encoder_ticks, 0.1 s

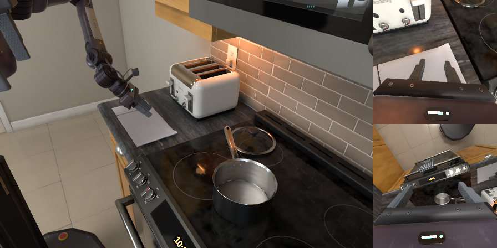R joints 160 35 -130 110 -72 48 126, 439 -169 492, 12 7 -99, -50 87 0, 110. L joints 62 88 -120 123 12 -48 -79, 394 389 83, 63 24 -74, 37 -93 1, 45. Torso joints 934. Camera 798 -470 646, -23 80 -56, 96 27 0
3873,2445,573,3295,1226,2599,3481,110,2751,3055,684,3451,2186,1498,1144,45,934

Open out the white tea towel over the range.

3872,2444,573,3294,1226,2598,3481,110,2691,3083,648,3467,2312,1456,1132,42,934
